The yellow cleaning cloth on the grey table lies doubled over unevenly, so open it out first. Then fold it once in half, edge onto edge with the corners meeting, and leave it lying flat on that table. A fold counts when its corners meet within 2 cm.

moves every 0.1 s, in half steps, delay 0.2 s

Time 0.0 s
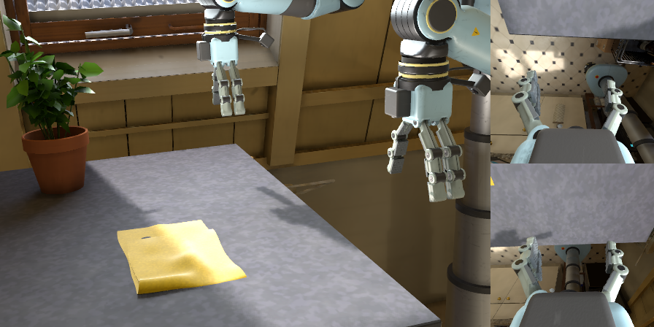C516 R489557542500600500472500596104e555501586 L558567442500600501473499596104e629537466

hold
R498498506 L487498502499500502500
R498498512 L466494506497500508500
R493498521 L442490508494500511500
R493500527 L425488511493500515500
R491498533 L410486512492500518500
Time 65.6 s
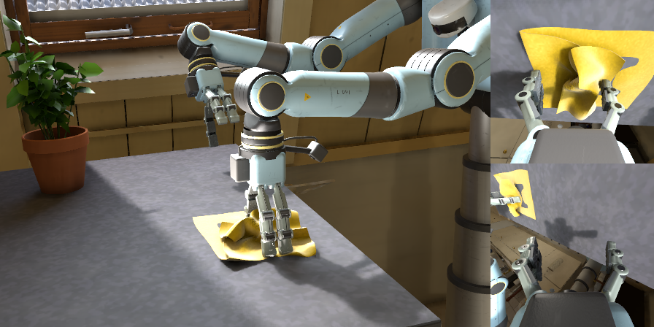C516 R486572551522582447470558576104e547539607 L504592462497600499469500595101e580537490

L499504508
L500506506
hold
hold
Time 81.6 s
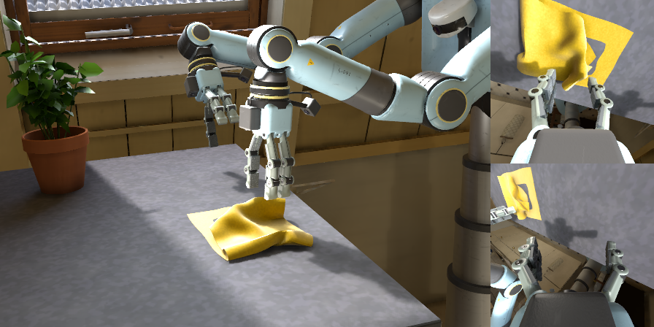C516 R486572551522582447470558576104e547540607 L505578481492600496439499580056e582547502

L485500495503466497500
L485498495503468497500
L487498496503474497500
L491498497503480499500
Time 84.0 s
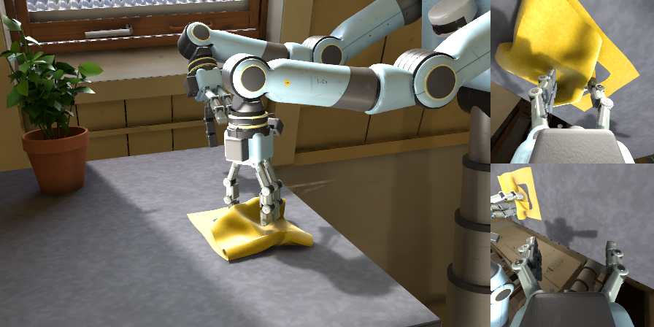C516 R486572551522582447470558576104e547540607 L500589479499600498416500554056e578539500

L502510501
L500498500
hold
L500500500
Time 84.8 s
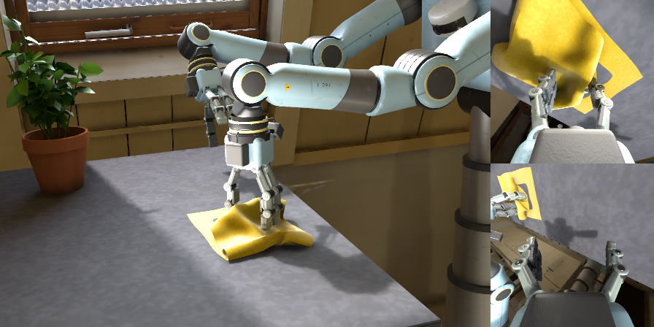C516 R486572551522582447470558576104e547540607 L500591479499600498416501554056e578539500

hold
L502502501501500503508
L499504502
L497506501500500500514
L495506503
L494504504500500500509
L494504506
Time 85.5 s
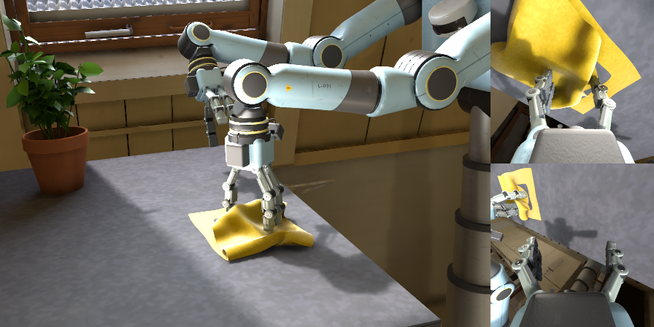C516 R486572551522582447470558576104e547540607 L500591480499600499416500554071e577539500

L492506504
L492506504
L494504504
hold
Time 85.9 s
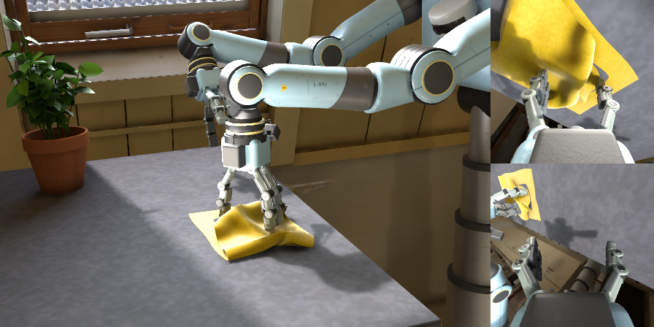C516 R486572551522582447470558576104e547540607 L498591480499600499416500554080e576536500

hold
hold
hold
L499506502501500503508
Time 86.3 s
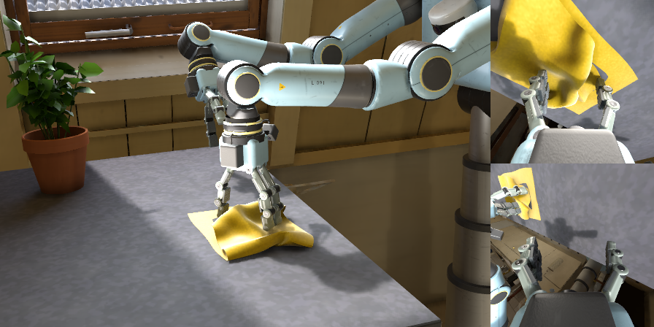C516 R486572551522582447470558576104e547540607 L498591481499600498416500554080e576536500

L497506503
L497506503499500502514
L494506504
L494506504502500501510
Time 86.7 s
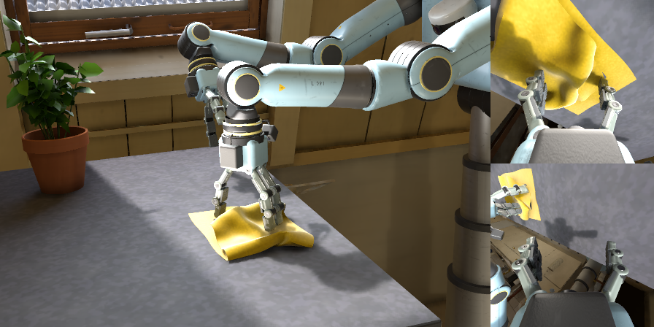C516 R486572551522582447470558576104e547540607 L497592481499600499416500554094e576535501

L492506506
L492504506
L492504506499500502500
hold
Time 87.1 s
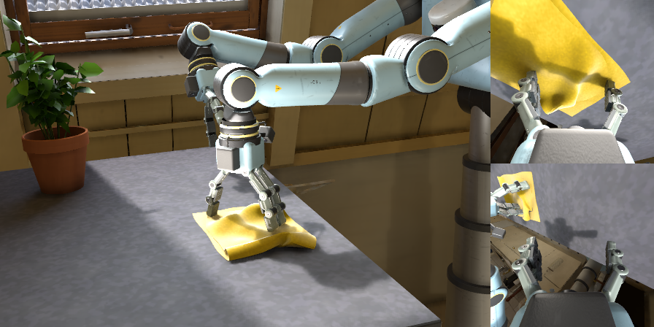C516 R486572551522582447470558576104e547539607 L496593482499600499416500554104e574532501

hold
L497504501
L500500500500500500500
L500490500
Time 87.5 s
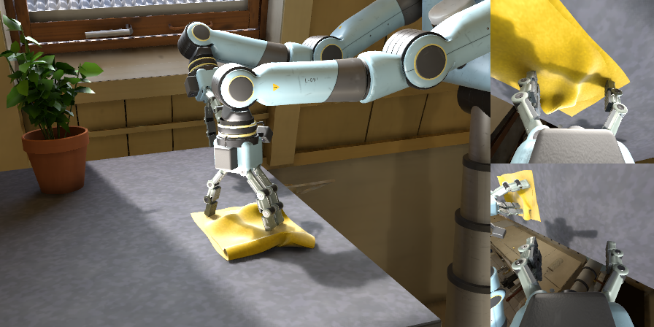C516 R486572551522582447470558576104e547540607 L495593482499600499416500554104e573530501

L499476502501500503497
L501460503501504504500
L506450502499510504491
L514458503497518503500
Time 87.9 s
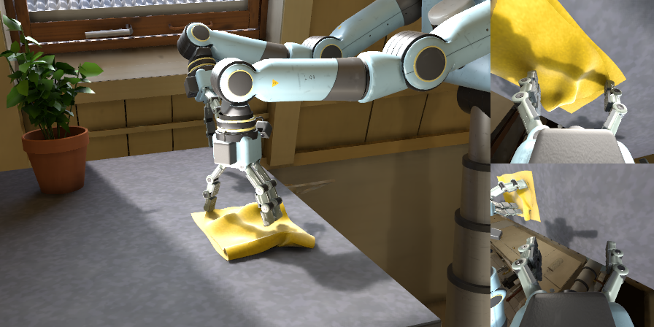C516 R486572551522582447470558576104e547539607 L495588483498600499417499555101e574533501

L520476504496530505490
L523490506496536505500
L526494504494538504490
L526494504494538504500
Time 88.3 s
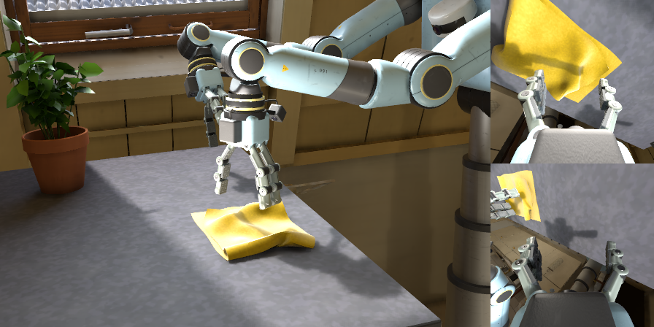C516 R486572551522582447470558576104e547539607 L499582483494600497429497570086e578542503

L525492506496538507491
L525492506496538507500
L525494506494538504492
L523494506494538504500
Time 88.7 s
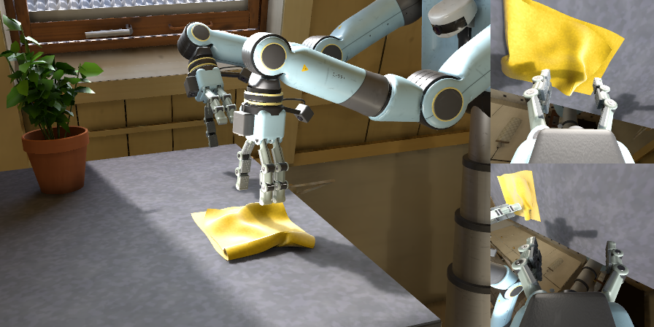C516 R486572551522582447470558576104e547539607 L504580485487599496451497587071e584551505

L521492505496536505495
L520494504497530503500
L516496503497522503500
L509498503497514501500
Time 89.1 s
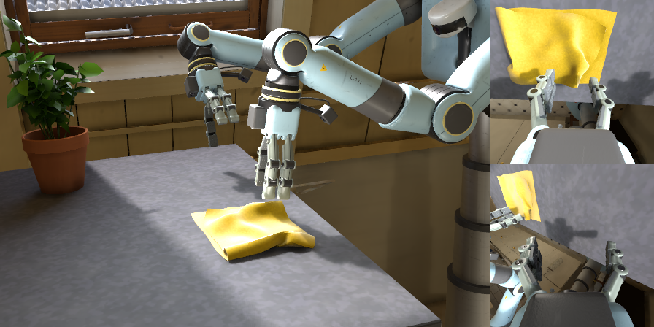C516 R486572551522582447470558576104e547539607 L508579485482598497476499597060e589557505

hold
L502498501
hold
L502498501500500500492
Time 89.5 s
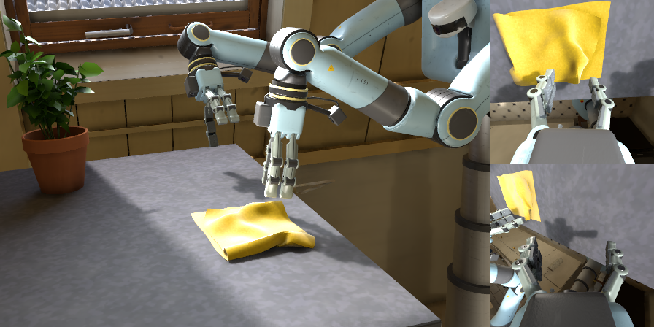C516 R486572551522582447470558576104e547540607 L510579486482598497482500598060e590558506

L503514503503500491500
L505540510506500475489
L505550510504500474500
L504542506503500486492
L504526501
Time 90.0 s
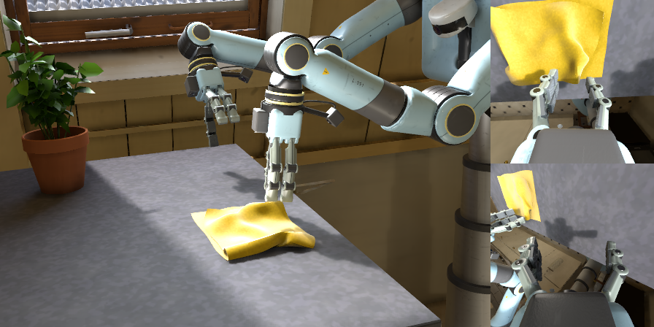C516 R486572551522582447470558576104e547540607 L510584487493600500482499598049e587555506

L502514501
hold
L500500500
L502498501499500502460
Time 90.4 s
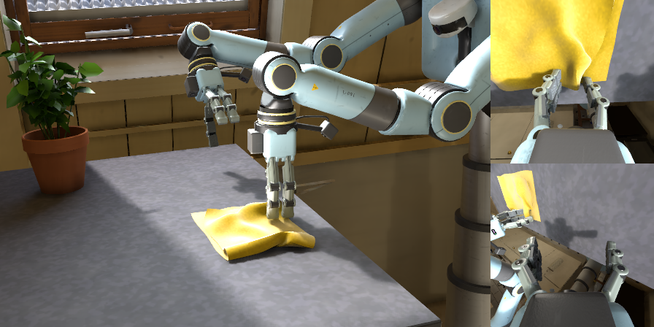C516 R486572550522582447470558576104e547540607 L511589487496600500482499598040e587555506

hold
hold
L500500500
hold
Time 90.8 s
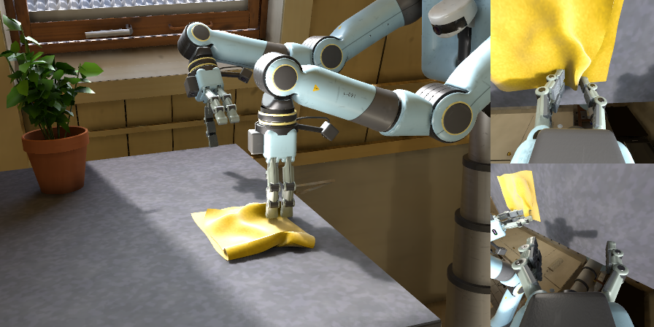C516 R486572551522582447470558576104e547539607 L511589487496600500482499598016e587556506

hold
hold
hold
L501490496509500503500
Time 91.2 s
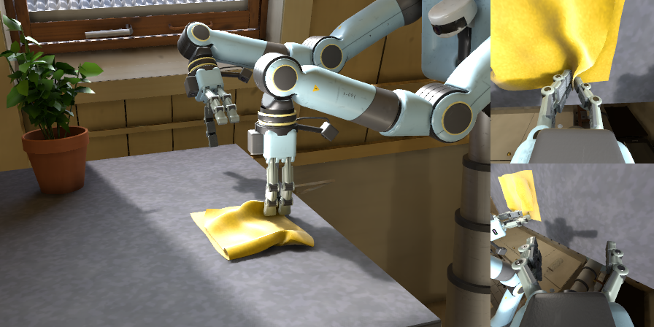C516 R486572551522582447470558576104e547540607 L511590487496600500482499598003e587555506

L503482491521500507500
L504474487530500510500
L505474485536500512500
L504476487539500511500
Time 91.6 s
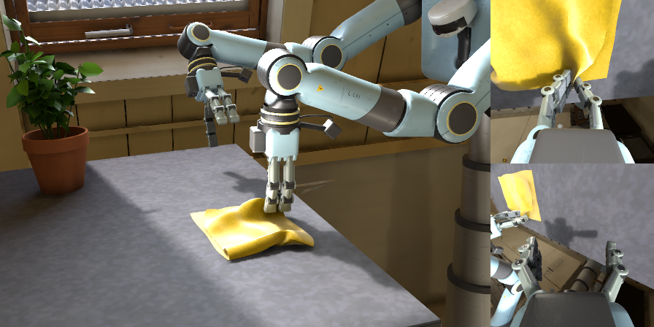C516 R486572551522582447470558576104e547540607 L511587486491599512482486597003e589555500

L505480491539500509500
L504486493540500507500
L504490495542500508500
L502490494541500510500
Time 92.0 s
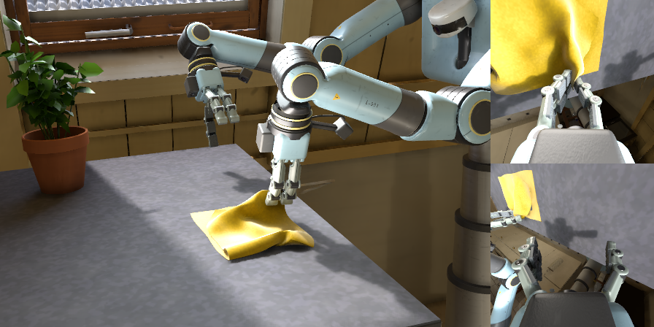C516 R486572551522582446470558576104e547540607 L512583484486591539484459590003e592553488

L502490494539500509500
L504492495538500506500
L504492495536498506500
L501494496530498506500
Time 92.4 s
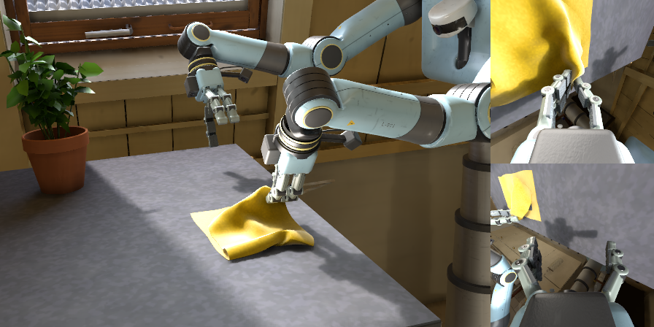C516 R486572551522582446470558576104e547540607 L512581483481575563486434574003e594550480

L501494496523500506500
L501496498513500504500
hold
hold
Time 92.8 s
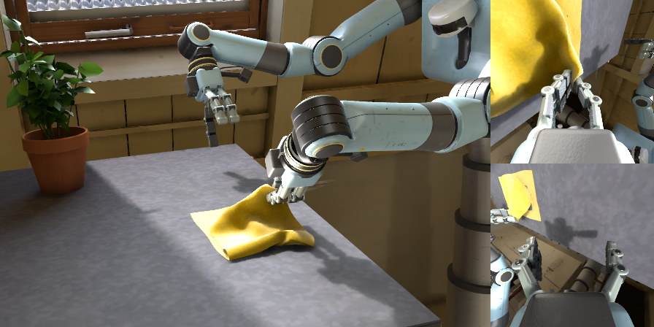C516 R486572551522582447470558576104e547540607 L512580482479562575489422562003e595548476

hold
hold
hold
hold
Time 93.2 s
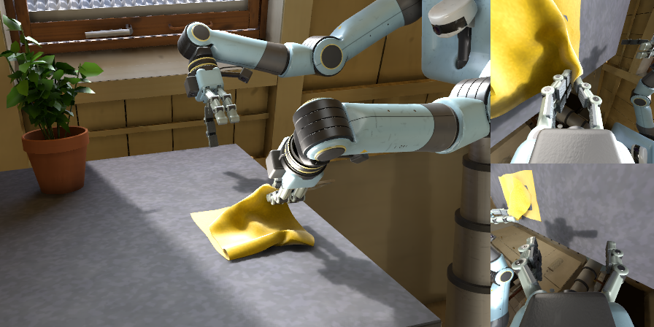C516 R486572551522582447470558576104e547540607 L512580482478562575489422562003e595548476

hold
L502498501
hold
hold
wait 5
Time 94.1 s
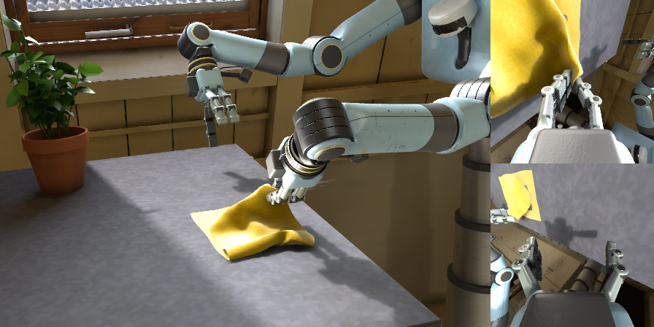C516 R486572551522582447470558576104e547540607 L512580482478562575489422562003e595548476

hold
hold
hold
hold
hold
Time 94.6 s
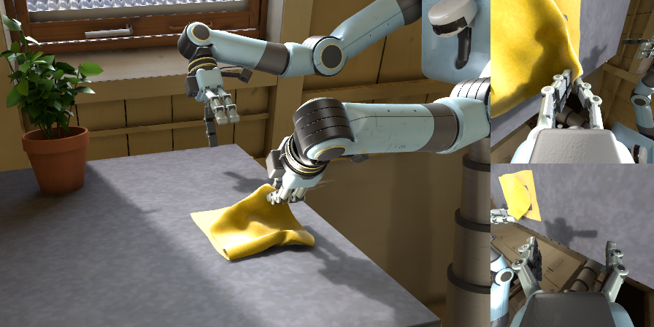C516 R486572551522582447470558576104e547540607 L512580482478562575489422562003e595548476

hold
hold
hold
hold
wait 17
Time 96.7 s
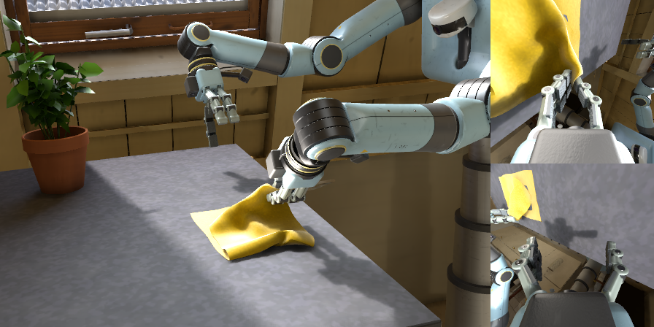C516 R486572551522582447470558576104e547540607 L512580482478562575489422562003e595548476

hold
hold
hold
hold
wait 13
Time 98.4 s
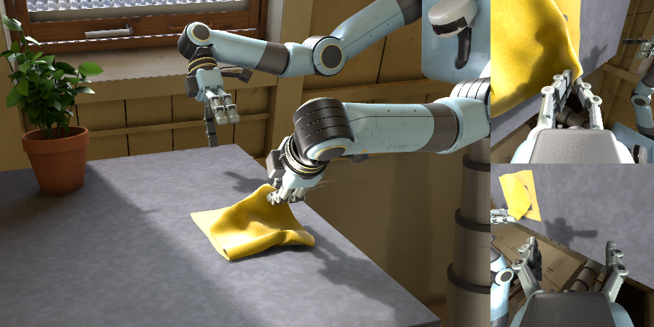C516 R486572551522582447470558576104e547540607 L512580482478562575489422562003e595548476

hold
hold
hold
hold
hold
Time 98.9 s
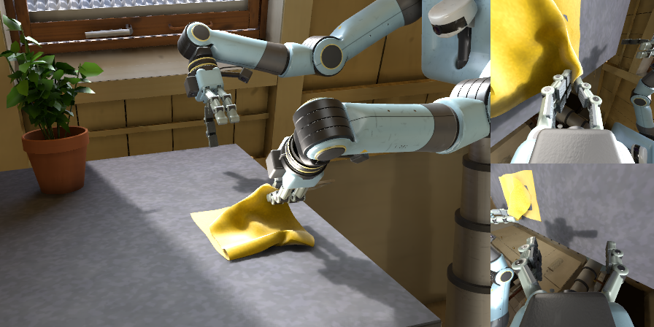C516 R486572551522582447470558576104e547540607 L512580482478562575489422562003e595548476

L502508507506500500500
L504518514510500501500
L505524516509500503500
L504526514508500503500
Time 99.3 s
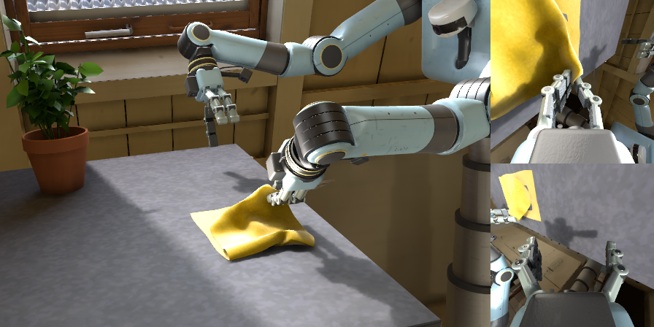C516 R486572551522582447470558576104e547539607 L512581483478560577489420559003e595548476

L504524506
L504520499498500499500
hold
L502502501
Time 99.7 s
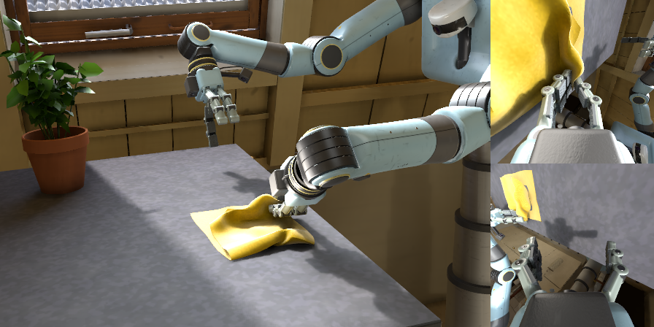C516 R486572551522582447470558576104e547540607 L513587485478557579490418556003e596550477

hold
hold
hold
hold
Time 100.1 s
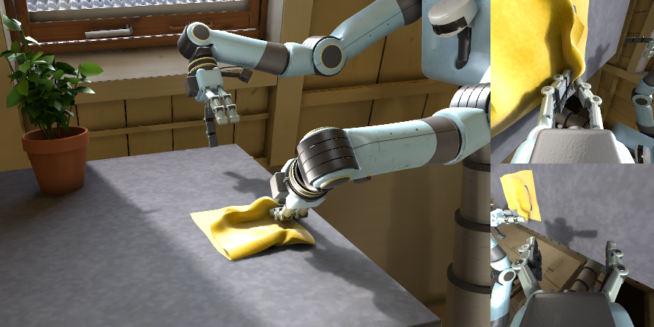C516 R486572551522582447470558576104e547540607 L513588485478558579489418557003e596550478

hold
hold
hold
hold
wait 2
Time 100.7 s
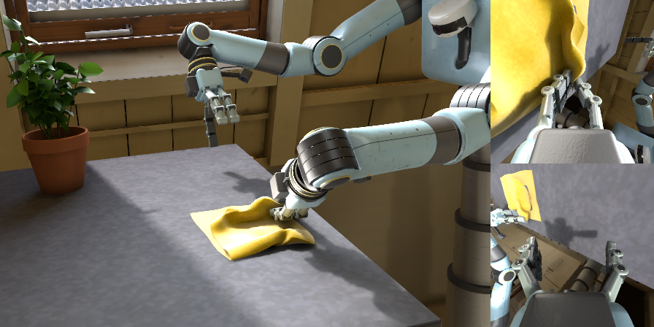C516 R486572551522582447470558576104e547540607 L513588485478558579489418557003e596550478

hold
hold
hold
hold
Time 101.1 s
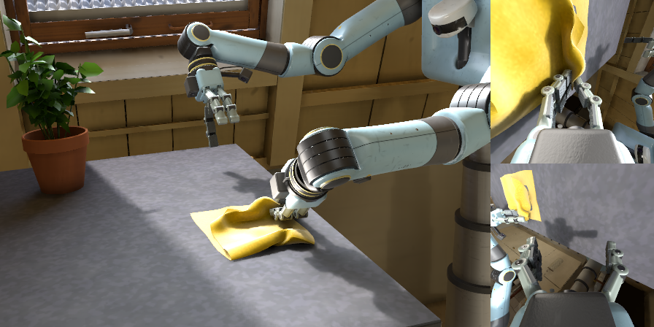C516 R486572551522582447470558576104e547540607 L513588485478558579489418557003e596550478

hold
hold
hold
hold
hold
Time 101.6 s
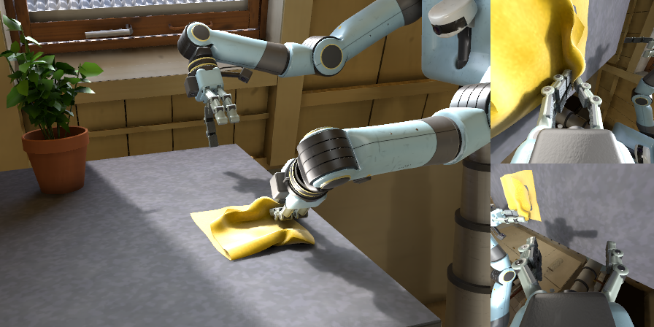C516 R486572551522582447470558576104e547540607 L513588485478558579489418557003e596550478

hold
hold
hold
hold
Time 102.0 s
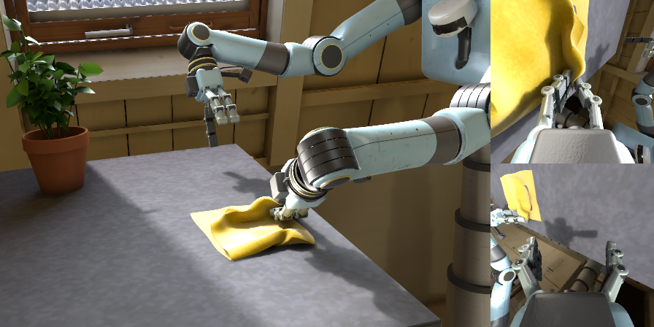C516 R486572551522582447470558576104e547540607 L513588485478558579489418557003e596550478

hold
hold
hold
hold
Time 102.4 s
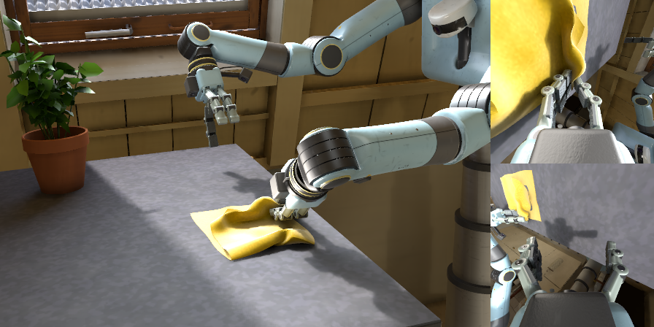C516 R486572551522582447470558576104e547540607 L513588485478558579489418557003e596550478

hold
hold
hold
hold
hold
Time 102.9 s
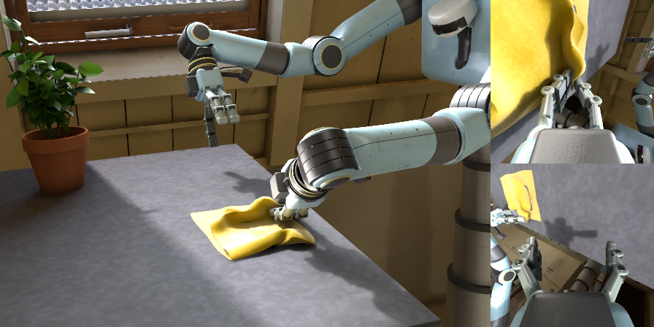C516 R486572551522582447470558576104e547540607 L513588485478558579489418557003e596550478

hold
hold
hold
hold
hold
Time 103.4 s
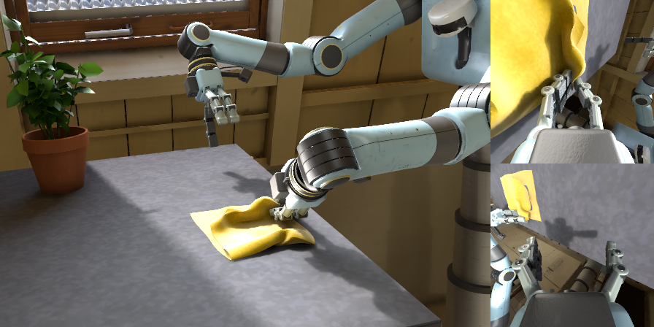C516 R486572551522582447470558576104e547540607 L513588485478558579489418557003e596550478

hold
hold
hold
hold
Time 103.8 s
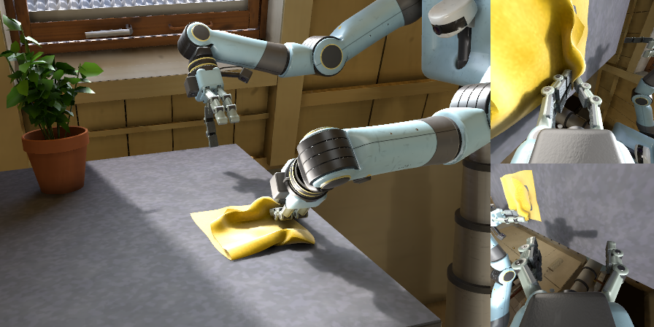C516 R486572551522582447470558576104e547540607 L513588485478558579489418557003e596550478

hold
hold
hold
hold
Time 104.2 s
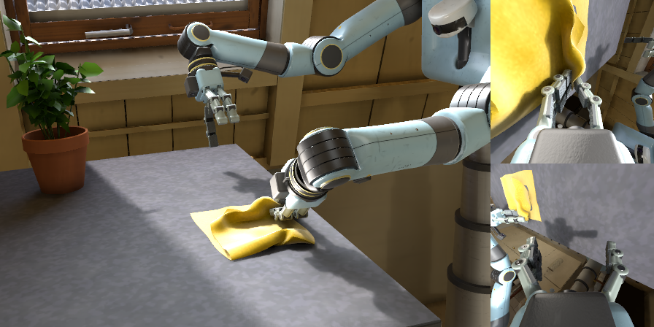C516 R486572551522582447470558576104e547540607 L513588485478558579489418557003e596550478

hold
hold
hold
hold
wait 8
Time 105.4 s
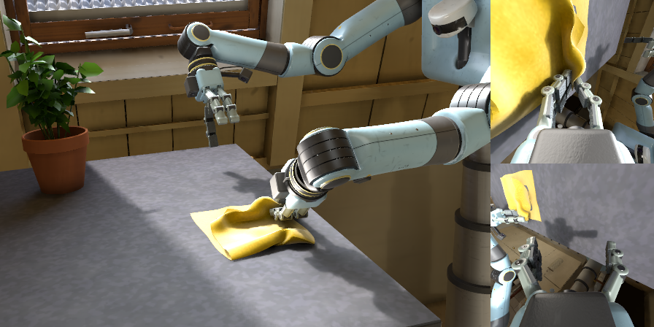C516 R486572551522582447470558576104e547540607 L513588485478558579489418557003e596550478

hold
hold
hold
hold
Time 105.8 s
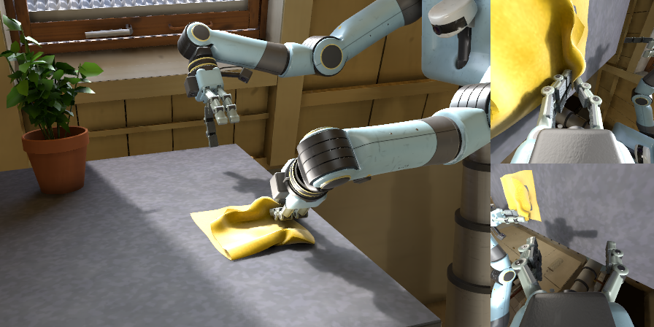C516 R486572551522582447470558576104e547540607 L513588485478558579489418557003e596550478

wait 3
L500500500488500498500
L499500502477500494500
L499500504471502492500
L499502504469502492500
L499502504466502493500
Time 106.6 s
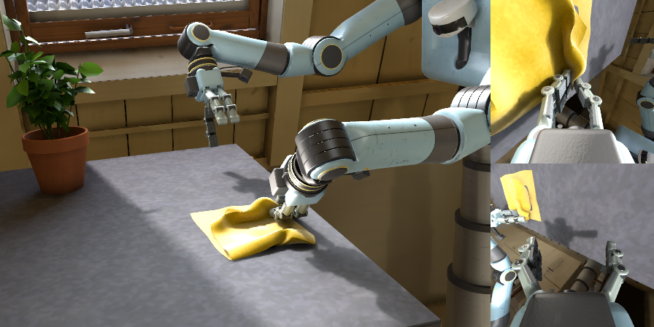C516 R486572551522582447470558576104e547539607 L513588485479567572487426566003e596552480

L499502502466502493500
L499502502467502491500
L497500501467502491500
L497500501465502492500
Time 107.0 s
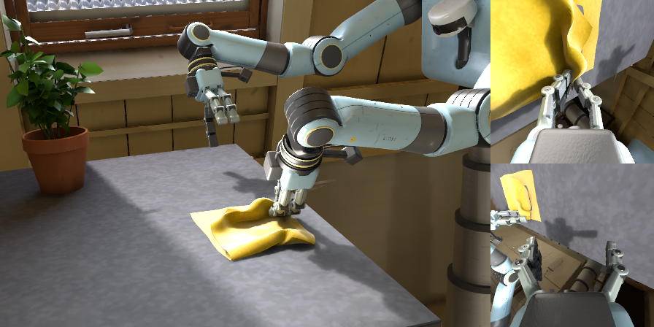C516 R486572551522582447470558576104e547539607 L513588485484581556485441580003e595554484

L499500502465502492500
L499500502467502491500
L497500501467502491500
L497498501465502492500
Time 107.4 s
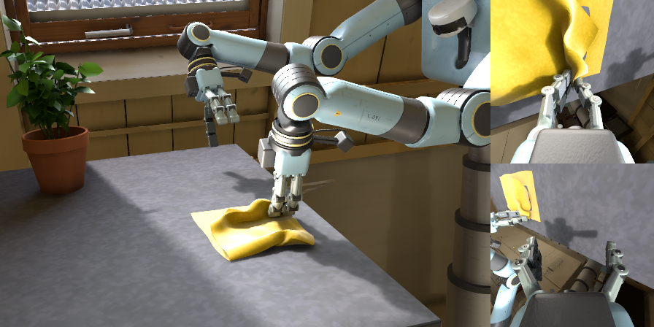C516 R486572551522582447470558576104e547539607 L512589485490594532483467593003e591555493

L499498502465502492500
L501498503471502492500
L499498502477502494500
L499500502484500497500
